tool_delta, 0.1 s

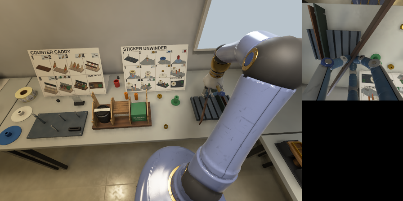R 299 570 464, 6 100 -1, -91 6 41, 2, tips 0 -13 146, 6 4 144, -5 4 145. Base. Camera 743, 0 80 60, 100 0 0

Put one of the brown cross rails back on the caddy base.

R530544488500502514501t500515492i484490488m517488487 B500500500
